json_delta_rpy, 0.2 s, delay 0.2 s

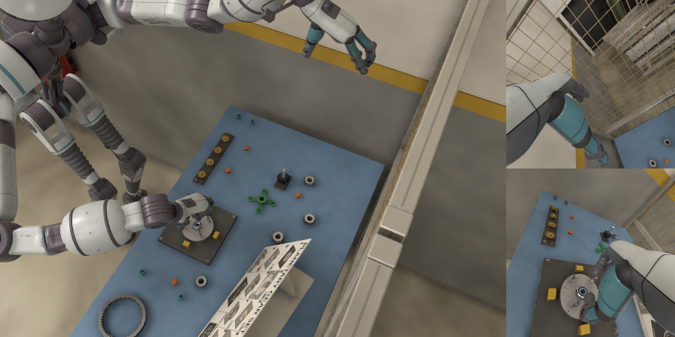R 698 -130 78, -1 0 -100, 34 94 0, 24, tips 24 27 134, 25 89 135, 9 54 93. L 952 189 668, 7 17 -98, -98 -15 -10, 119, tips 21 14 152, 30 -130 154, 6 -130 154. Camera 1253 -597 1458, -31 45 -84, 83 56 -1

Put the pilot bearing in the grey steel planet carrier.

{"right": {"position": {"x": -0.5, "y": 0.0, "z": -4.7}, "rotation": {"roll": -0.2, "pitch": 0.5, "yaw": -8.3}}}
